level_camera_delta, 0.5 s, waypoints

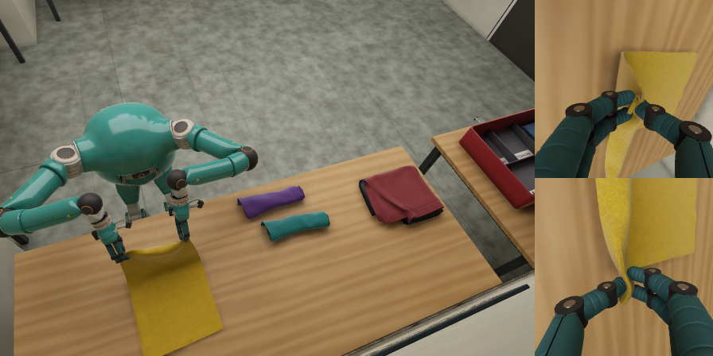R -410 1188 433, 29 88 -37, 28 -45 -85, 0, tips 0 -3 143, 12 12 147, -12 14 145. L -209 1187 514, 6 88 -47, 39 -45 -80, 0, tips 0 19 144, 12 4 144, -12 3 145. Base. Camera 2130, 7 83 55, 100 -8 0

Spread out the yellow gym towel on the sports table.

R487538539515498506500t500523485i500477489m500480491 L487538538515503506500t500476488i500515490m500519488 B500500500
